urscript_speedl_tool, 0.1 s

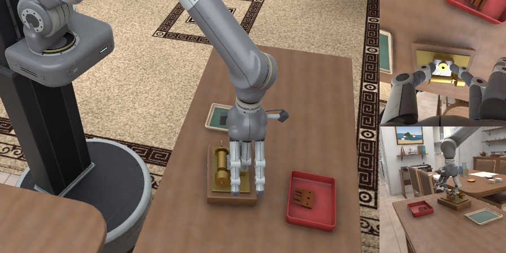R 140 805 725, 0 100 0, 2 0 -100, 33, tips 0 -29 175, 30 123 159, 0 27 178, -30 125 157. Camera 898, 0 69 72, 100 0 0

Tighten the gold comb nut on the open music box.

speedl(in_tool([0.000, 0.000, 0.000, 0.00, 0.00, -0.59]), a=5)
rq_move(198)
set_thumb([0.000, 0.000, 0.000])
set_index([0.000, 0.000, 0.000])
set_middle([0.000, 0.000, 0.000])
set_ring([0.000, 0.000, 0.000])
